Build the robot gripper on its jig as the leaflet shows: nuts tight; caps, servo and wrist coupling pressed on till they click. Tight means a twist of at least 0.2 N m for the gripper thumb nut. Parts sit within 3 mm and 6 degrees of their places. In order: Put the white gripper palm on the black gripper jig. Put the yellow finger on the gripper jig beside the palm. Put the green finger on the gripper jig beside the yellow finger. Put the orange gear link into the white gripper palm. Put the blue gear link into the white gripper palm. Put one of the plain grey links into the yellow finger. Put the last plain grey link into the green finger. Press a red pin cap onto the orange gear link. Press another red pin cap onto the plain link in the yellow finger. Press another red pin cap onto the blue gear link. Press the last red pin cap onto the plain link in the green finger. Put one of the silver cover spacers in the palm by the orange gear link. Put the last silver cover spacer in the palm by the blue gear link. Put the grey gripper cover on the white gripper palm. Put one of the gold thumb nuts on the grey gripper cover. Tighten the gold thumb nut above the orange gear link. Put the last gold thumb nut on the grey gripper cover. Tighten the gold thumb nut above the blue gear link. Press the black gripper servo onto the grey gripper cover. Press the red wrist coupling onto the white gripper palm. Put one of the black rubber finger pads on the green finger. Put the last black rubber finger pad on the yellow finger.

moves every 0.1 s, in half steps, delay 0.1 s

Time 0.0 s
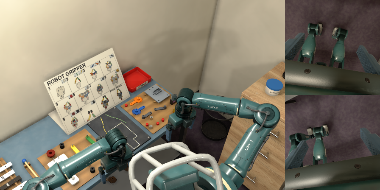C545 R550785483500600500583500556110e619722452 L486785431500600500583500556110e425747390

hold
B501499500
B504495501
B509489503
B513483505
B517478506
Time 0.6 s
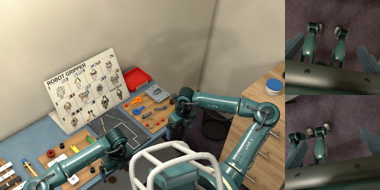C545 R551784485500600500583500556110e619722455 L486784433500600500582500557110e426747392

B521474506
B524470507
B526467508
B528465509
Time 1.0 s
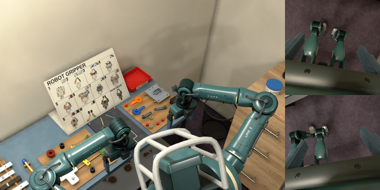C545 R552784498500600500582500557110e621722470 L489784446500600500581500558110e429747403

B529464510
B530463510
B530463510
B529463509
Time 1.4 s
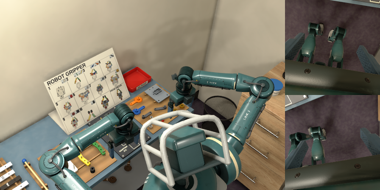C545 R554785517500600500580500560110e624722491 L492785463500600500580500560110e434747419

B528465509
B526468508
B523472507
B519476506
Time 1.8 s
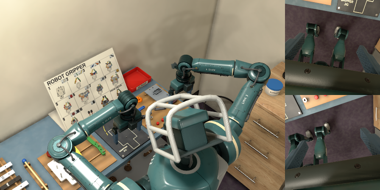C545 R556785536500600500579500562110e626722511 L495785480500600500578500562110e438747434

B516480505
B512485504
B508490503
hold
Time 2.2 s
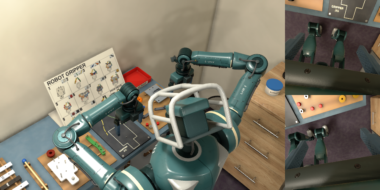C545 R556785547500600500578500563110e627722523 L497785490500600500577500564110e440747443

hold
B500499500
B501498500
B503497500
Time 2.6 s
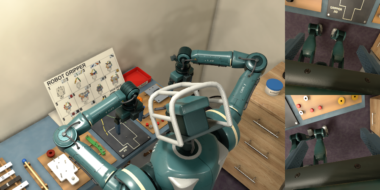C545 R556784548500600500577500563110e627722525 L497784491500600500577500564110e440747445

B503497501
B503496501
B504495501
B505494501
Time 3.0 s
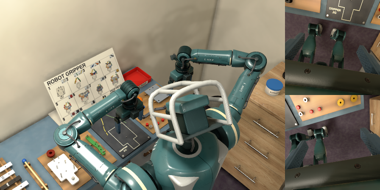C545 R556785550500600500577500563110e627722527 L497785493500600500577500564110e440747446

B505494502
B505494502
B505493502
B505493502
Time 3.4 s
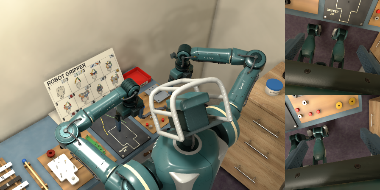C545 R556785553500600500577500564110e627722530 L497785496500600500577500564110e441747449

B506492502
B507492502
B507491502
B507492502
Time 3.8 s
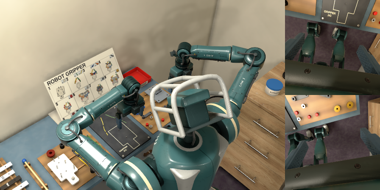C545 R556785557500600500577500564110e628722535 L498784499500600500576500565110e442747452

B507491502
B507491502
B506491502
B506492502
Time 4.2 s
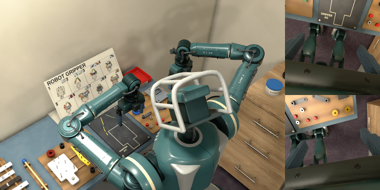C545 R556785562500600500576500565110e628722540 L498785504500600500576500565110e442747456

B507492502
B507492503
B507492503
B506492502
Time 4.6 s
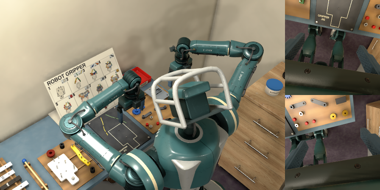C545 R556785566500600500576500565110e628722545 L499785508500600500575500566110e443747460

B506492501
B505493501
B505494502
B505494502
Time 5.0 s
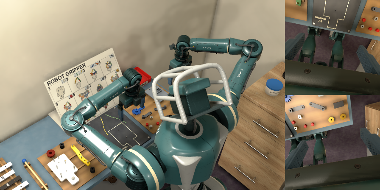C545 R557785570500600500576500566110e628722549 L499785512500600500575500566110e444747463

B504494502
B503495501
B503496501
B503497501
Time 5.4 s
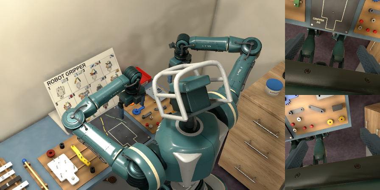C545 R557785573500600500575500566110e628722552 L499785514500600500575500567110e444747465

hold
B501498500
hold
hold
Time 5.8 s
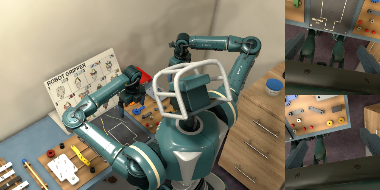C545 R557785574500600500575500566110e628722553 L499785515500600500575500567110e445747466

hold
hold
hold
hold
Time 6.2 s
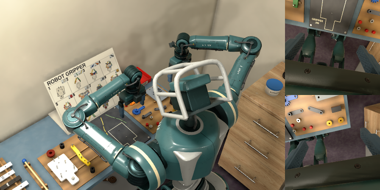C545 R557785575500600500575500566110e628722554 L500785515500600500575500567110e445747467

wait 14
R501500501500502500500
R505498506501506501500
R511498512501512504500
R517498515501518504500
R519498518500524506500e523508489
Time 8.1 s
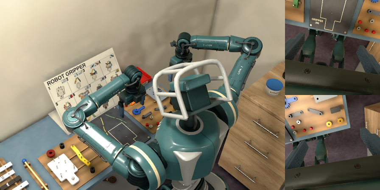C545 R558784576499600501578500563110e630723553 L500785515500600500575500567110e445747467

R522498521501530507500e526510487
R525498523501534510500e532520487
R529500525500536511500e534528487
R529504525498540513500e536534488
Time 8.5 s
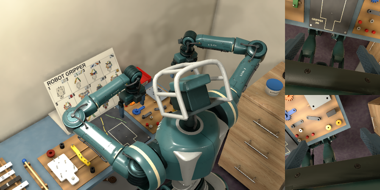C545 R562784580494600502589505545110e636726551 L500785515500600500575500567110e445747467

R526508525497544514500e536538488
R523512525495546515500e534544490
R520514525491546517500e529546492
R515518522490546518500e526554495
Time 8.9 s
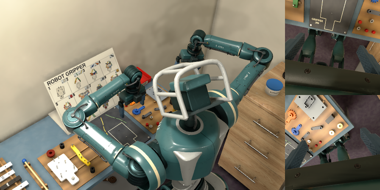C545 R568785585484599503598516515110e643734549 L500785515500600500575500567110e445747467

R506524519488546517500e523560498
R495528515485546517500e513562505
R484530512484544518500e505564509
R471530510482542516500e497564514
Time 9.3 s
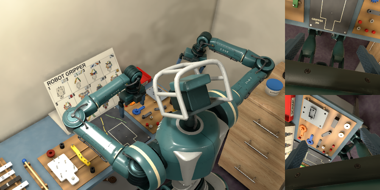C545 R569790589472596501594528480110e648747548 L500785515500600500575500567110e445747467

R460528507481538515500
R452528504480534514500e477560525 Le501500499
R441528498480530511500e472552529
R435530489480524505500e462542533
